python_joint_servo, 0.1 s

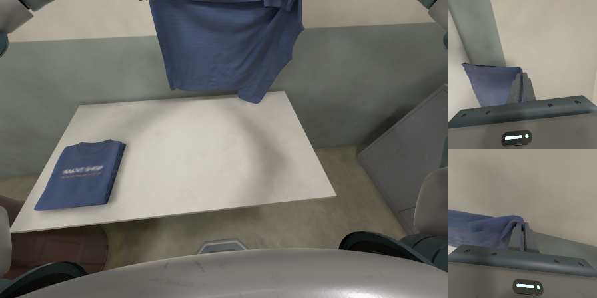R joints 105 41 -90 65 -111 47 -155, 948 -380 1401, 87 4 -48, 9 -99 8, 8. L joints 104 25 -88 76 49 -66 -31, 923 165 1400, 87 4 -49, 49 -1 87, 5. Torso joints 846. Base. Head -5 55. Camera 131 -8 1560, 57 -5 -82, -9 -100 0
right.servo_j([1.832, 0.714, -1.579, 1.134, -1.934, 0.823, -2.703])
right.gripper.move(0.008)
left.servo_j([1.816, 0.442, -1.530, 1.320, 0.858, -1.149, -0.545])
left.gripper.move(0.005)
torso.move(0.846)
base.move(0.000, 0.000, 0.000)
head.move(-0.089, 0.960)

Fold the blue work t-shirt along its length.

right.servo_j([1.811, 0.747, -1.603, 1.247, -1.955, 0.880, -2.620])
left.servo_j([1.785, 0.504, -1.544, 1.420, 0.886, -1.183, -0.519])
left.gripper.move(0.003)
head.move(-0.091, 0.959)
